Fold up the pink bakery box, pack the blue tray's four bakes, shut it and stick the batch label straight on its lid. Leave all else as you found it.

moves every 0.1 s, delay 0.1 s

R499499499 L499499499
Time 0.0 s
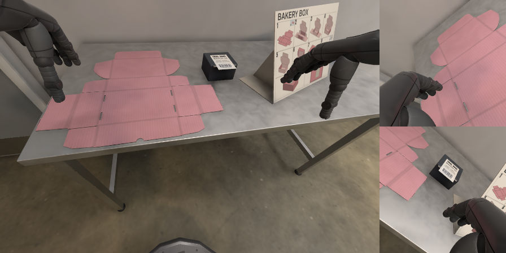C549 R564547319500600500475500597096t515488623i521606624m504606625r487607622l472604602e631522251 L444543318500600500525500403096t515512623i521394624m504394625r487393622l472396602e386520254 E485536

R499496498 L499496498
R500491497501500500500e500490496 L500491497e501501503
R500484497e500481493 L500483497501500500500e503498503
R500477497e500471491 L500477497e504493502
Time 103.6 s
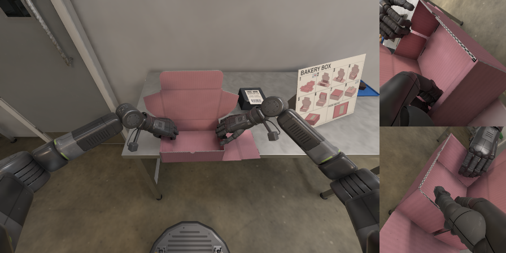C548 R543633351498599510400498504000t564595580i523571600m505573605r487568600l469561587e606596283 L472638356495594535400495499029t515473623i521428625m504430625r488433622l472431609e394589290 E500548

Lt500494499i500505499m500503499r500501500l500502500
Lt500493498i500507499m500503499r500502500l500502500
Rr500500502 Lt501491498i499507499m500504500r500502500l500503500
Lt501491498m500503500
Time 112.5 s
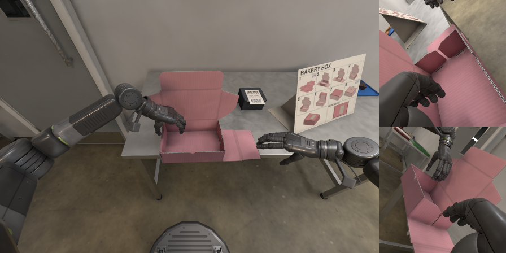C548 R576625324454586523422448536096t516488623i521606624m504606625r487607622l472603603e630582236 L480622350501600507401502487073t515497625i521409625m504409625r487409622l473407608e397584296 E500548

R509551476513513522500 L516524499494495500500
R504561482514513524500e440567474 L511532499496497500500
R498566491515513524500e435565496 L506545498t502493501
R494564499515511522500e434558518 L501557499t504487501
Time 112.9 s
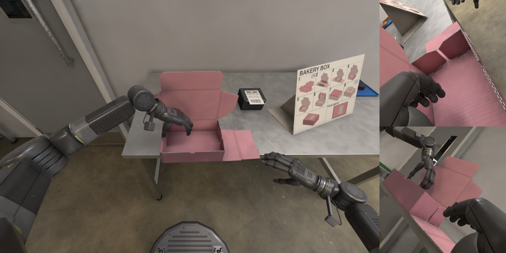C548 R579647318436558550453419534096t516488623i521606624m504606625r487607622l472603603e606612221 L487626352496600501402497480088t509512622i521409625m504409625r487409622l473407608e405586303 E500548

R498488506496497495500e513488499 L498501505500500498500t508484503i500496500m500496500r500496500l500497499
Lt507483502
Lt506483502
Lt500499500
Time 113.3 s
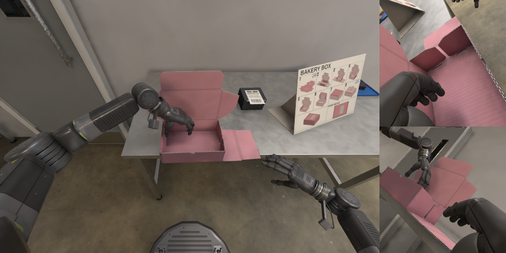C548 R579645317437562547449421535096t516488623i521606624m504606625r487607622l472603603e608611219 L487626351495600500402495480076t516497625i521406625m504406625r487405622l472404607e406584302 E500548

Lt498505500
hold
Lt499504500
R499499500500500500500 L499499501
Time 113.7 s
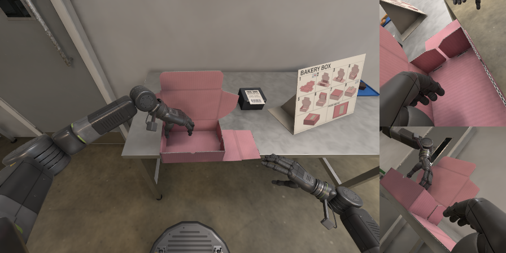C548 R579644317437562546449422536096t516488623i521606624m504606625r487607622l472603603e609609219 L487626351498600501402498480080t515500625i521406625m504405625r487405622l472404607e404586301 E500548

R499499500
hold
hold
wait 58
R499509500503502503500 L500509498t500497500i500504500m500504500r500504500l500503501
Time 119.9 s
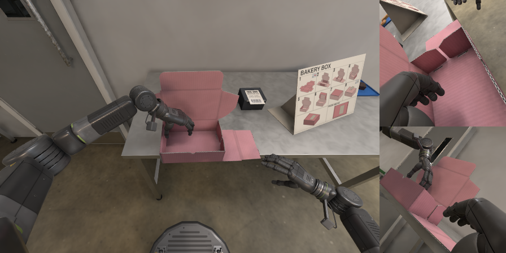C548 R579644317437562546449422536096t516488623i521606624m504606625r487607622l472603603e609609218 L487626351498600501402498480081t515501625i521406625m504405625r487405622l472404607e404586300 E500548

R498520500505504507500 L501519497500500499500t500495500i500503500m500502500
R496527500506505509500 L501526496499500498500t500480500i500510501m500506500
R496526500506505509500 L501525496500499498500t500499500i500501500m500501500
R497526500506505509500e470523513 L501525496500499498500t500490500i500507500m500505500
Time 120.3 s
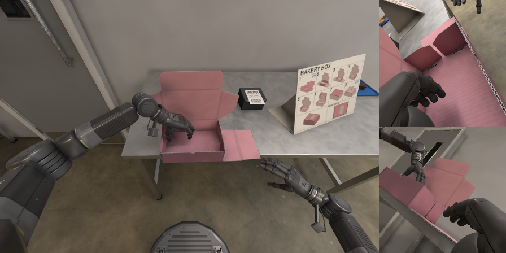C548 R578653317434552554459414532096t516488623i521606624m504606625r487607622l472603603e600617221 L488634350500600501402500480062t515488625i521413626m504410625r487409622l473407608e405590298 E500548

R497525500506505508500e472520515 L501523496500499498500t500509499i500497499m500499500l500501501
R497516500504503505500 L500515497
Ll500500501
Li500498500
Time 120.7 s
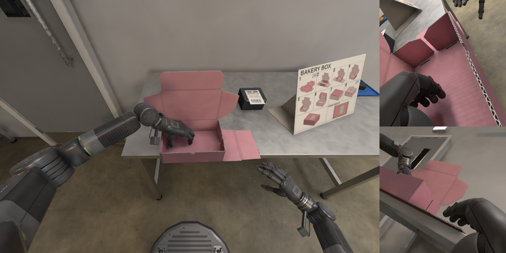C548 R578660317433543560468410529096t516488623i521606624m504606625r487607622l472603603e593622225 L489641349502600500402502479071t515496624i521410625m504409625r487409622l473408608e405593296 E500548

L500499500
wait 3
R499499501 L499499501
hold
L499499501
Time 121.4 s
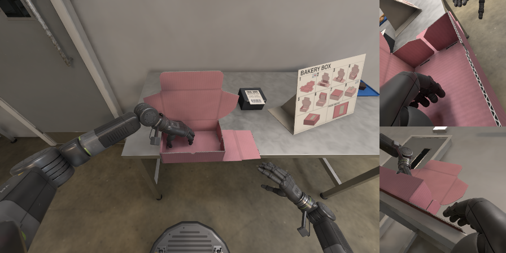C548 R578660317433543560468410529096t516488623i521606624m504606625r487607622l472603603e593622225 L489641349502600501402502479073t515497624i521409625m504409625r487409622l473409609e405593296 E500548

hold
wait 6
R498505501500501500500 L499506500
R496511502500502500500 L499513501
R495515504500503500500 L499517501
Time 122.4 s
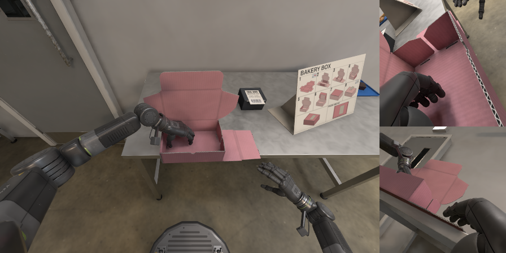C548 R577662318433543561468410529096t516488623i521606624m504606625r487607622l472603603e592623226 L489643349502600500402502479073t515497624i521409625m504409625r487409622l473409609e406594296 E500548

R495513506500503500500 L499514501
R494510512500504500500 L498512500
R492506518500504499500 Lt499497501
R493500520501503498500
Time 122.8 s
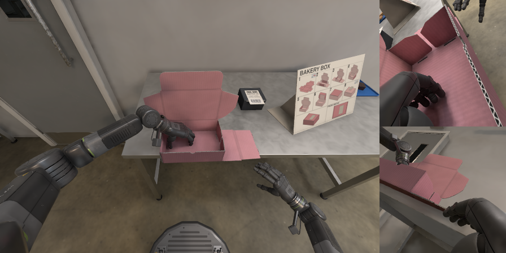C548 R575666323437543564470410530096t516488623i521606624m504606625r487607622l472603603e588625231 L489644350501600501402501479075t516500624i521409625m504410625r487409622l473409609e407594297 E500548

R495492518502501497500 Lt498496501
R498484512504499495500 Lm500499501
R501478508505496493500t499508502i500492502m500497500r500497500l500498501 Lt498495501
R504472507506490490500t499511502i500487502m500492500r500492500l500493504
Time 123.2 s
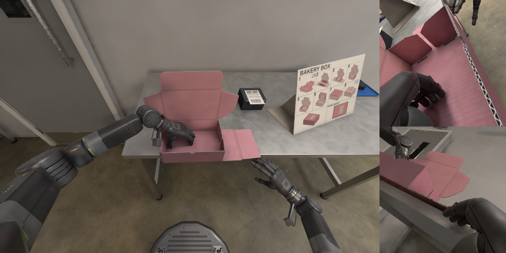C548 R574661327438544566464410526096t515489623i521604624m504606625r487606622l473602603e589625232 L489644350501600501402501479075t516500624i521409625m504410625r487409622l473409609e407594297 E500548

R506468508506484487500i500486501m500488500r500488500l500490505e531485513 Lt498494500
R505465511506478485500i500496500m500488500r500489500l500496502e537480523
R504464512505475485500t500503500i500497500m500495500r500496500l500497501e536477531 Lt499496500i500502500m500500501
R501464513503474486500t500503500i500499500m500496500r500498500l500499501e531476537 Lt499491501i500504501m500502501
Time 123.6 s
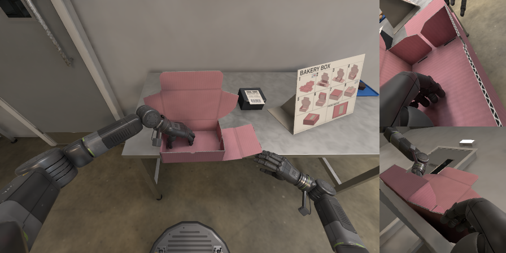C548 R576648330432551552444418506078t515499625i521593626m504593625r488592622l473594607e601618240 L489644350501600501402501479075t516499624i521410625m504410625r487409622l473409609e406594297 E500548

R498463514502474486500 Lm500502500
R492462516500475486500i499500500m500499500 Lt499493501i500501500m500501500
R487460520498476485500t501513500i500494500m500496500 Lt499494501
R481461524497480485500t501525499i500488500m499493499 Lt499493501
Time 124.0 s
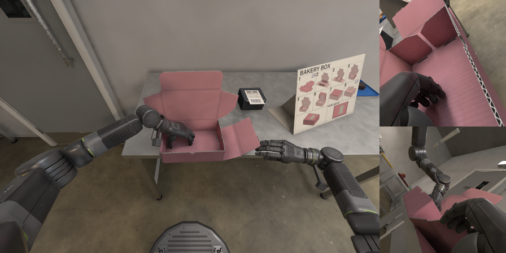C548 R574637334428562532432428486074t515502625i521591626m505590625r488591622l473591608e608611252 L489644350501600501402501479074t516499624i521411626m504410625r487409622l473409609e406594297 E500548

R476463528496486486500t501528498i500485500m499493500 Lt499494500
R472468531496492488500t500490499i500506499m500504500
R469472533497497489500 Lt499495500
R466476533499502492500m500506500r499500499 Li500500501
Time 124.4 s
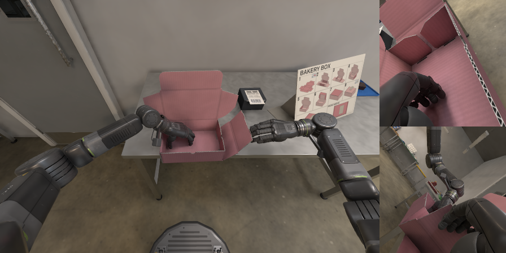C548 R564622345438577516422442476062t515511625i521587625m504588625r488591622l473591608e608602272 L489644350501600501402501479074t516500624i521411625m504410625r487409622l473409609e406594297 E500548

R464479530499505494500 Lm500499501
R461484524498508497500m499502500 Lt499496501i500499500
R460487518497509499500e491502509
R461491509494512499500
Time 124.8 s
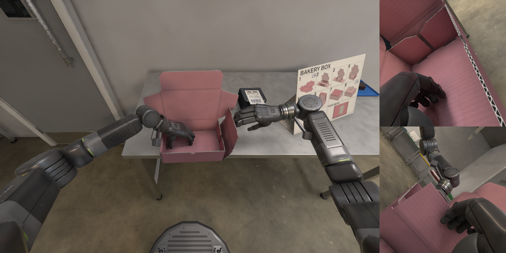C548 R552616355444581518417446483073t515503624i521591625m504590625r487591621l473591608e604601279 L489644350501600501402502479074t517500624i521411626m504410625r487409622l473409609e407594296 E500548

R464494501492513498500m500502500r500500501
R465499496493511496500m501500500 Lt498497500
R467504496496507495500 Lt498496500
R469511498498504492500i500502501m500499500 Lt498495500
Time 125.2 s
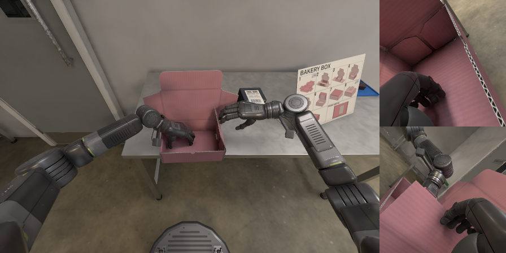C548 R537615355451585519414450501072t515503624i521588625m504591625r487591622l473591608e602604278 L489644350501600501402501479075t517500624i521410625m504411625r487409622l473409609e407594297 E500548

R472515499499502491500
R481511500500500493500 Lt499496501
Ri500503500
hold
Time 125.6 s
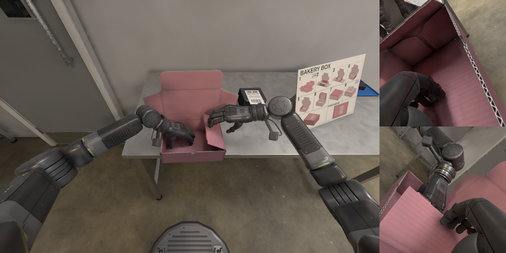C548 R530619354459589519410457503073t515503624i521590626m504591625r487591622l473591608e600604280 L489644350501600501402501479075t517500624i521410625m504410625r487409622l473409609e407594297 E500548

hold
Ri501502499
R498503501500500499500t500505500i501500499m500497500r500498500l500496501
R494513502500500494500t500507500i501497499m500495500r500496500l500494501 Lt499495500i500501500m500499500
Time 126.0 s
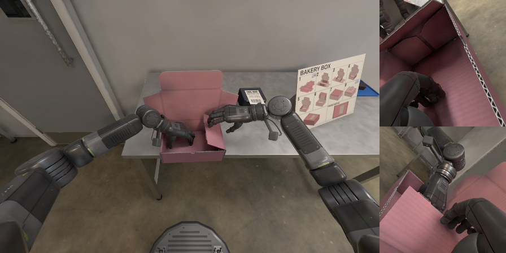C548 R530620354459589519410457503073t515503624i521592625m504590625r487591622l473590609e600604280 L489644350501600501402501479075t517500624i521410625m504411625r487409622l473409609e407594297 E500548

R489523502500500489500i500494500m500495500l500496500
R489527502502500484500t500506500i500493500m500495500r500496500l499500499
R492524502503500483500t499505500i500493501m500495500r500496500l499503498
R497519502505500484500t499505500i500493500m500495500r500496500l499503498 Li500501500
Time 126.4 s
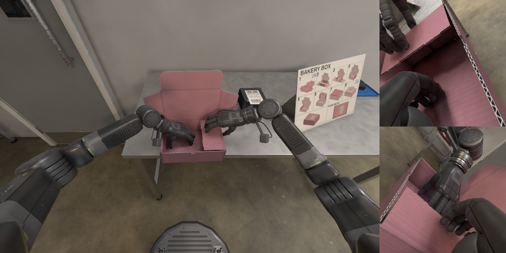C548 R528628355472594520404471502061t515510624i521587625m504585625r487586622l474583611e599604281 L489644350501600501402501479075t517499624i521410625m504410625r487409622l473409609e407594297 E500548

R499515501505499486500t500499500i500494500m500495500r500495500l499503498 Lt498496501
R501511502504499489500t500501500i500499500m500500501r500494500l499502498 Lt498497501
R501508503503498491500t501507500i500497500m500499500l499498498
R501507503502499493500t501509500i500497500m500499500r500496500l499496498
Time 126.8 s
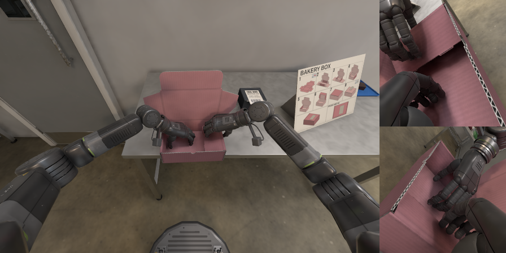C548 R528633356490596526401490500054t515513624i521583625m504582626r487579622l473582610e598603284 L489644350501600501402501479075t516499624i521410625m504410625r487409622l473409609e407594297 E500548

R501506503502499493500i500496500m500497499l500496499
R501506503502499494500t500505499i499495500m500497499r500497500l500497500
R501505504502498495500t500504500i499495500m500497500r500497500l500497500 Lt499496500
R501505504502499496500t499504500i500495500m500497500r500497500l500497500
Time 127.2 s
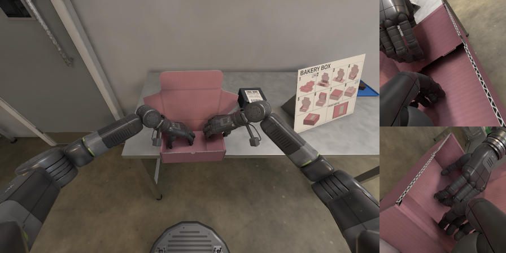C548 R529635356496596528400497498045t516519624i521580625m504578625r487576622l473578609e597602285 L489644350501600501402501479074t516499624i521410625m504410625r487409622l473409609e407594297 E500548

R501504503502499496500t500504500i500495500r500497500
R501505503502499496500t500504500i500495500m500497500r500497500l500498500
R501504503502498497500t500504499i500495500r500497500l500497500
R501504503502499498500t500504499i500495500m500498500 Lt499497501
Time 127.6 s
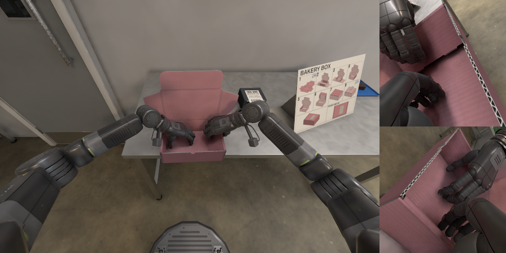C548 R529637357501595531400502496039t516522624i521577625m504575625r487573622l473575609e597602286 L489644350501600501402501479075t516499624i521410625m504410625r487409622l473409609e407594297 E500548

R501504502502499498500t500504499i500495500m500498500r500498500l500497500
R502504502t499505500m500498500
R502503503502499499500t500506499i500495499m500497500r500498500
R501503503502499499500t500507499i500494499m500497500r500498500l500498500
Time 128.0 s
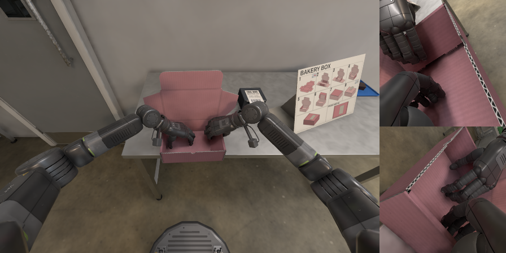C548 R530638358502594533400504494032t515526624i521574625m504572625r487570622l472572609e597602285 L489644350501600501402501479074t517499624i521410625m504410625r487409622l473409609e407594297 E500548

R501503502t500508499i499493499m500496500r500497500l500498500
Rt500508498i499493499l500498500 Lt499496500
Rt500509498i499493499m500497499r500498500l500498500
Rt501510498i500492499m500496499r500498500l500497500
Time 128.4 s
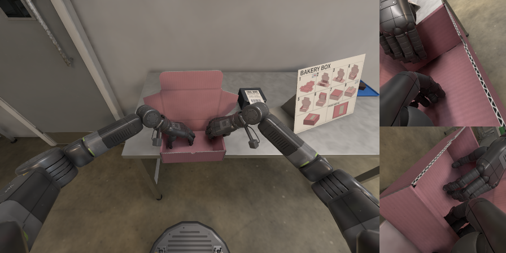C548 R531639358503594534400505494025t515530623i521570625m504569625r487567622l472569609e597602285 L489644350501600501402501479075t517500624i521410625m504410625r487409622l473409609e407594297 E500548

Rt501511498
Rt501512497i500492499m500497500r500498500
R498501501500499500500t501514496i500491498m500496499r500498500l500498500 Lt499497501
R499501500t501516495i499490497r500498500
R499502499t501517495i499489497m500495499
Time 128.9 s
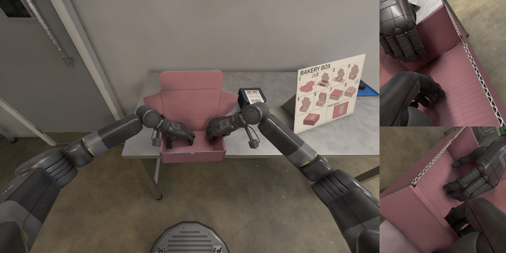C548 R531639358502594535400505494022t515530623i521568625m504567625r487565622l472567609e597602285 L489644350501600501402501479075t516500624i521410625m504410625r487409622l473409609e407594297 E500548

Rt501518494
R499502498t502519494i500488497r500499500l500499500
R500503498t502520493i500487497m500495498
R500503497t503521493m500494498
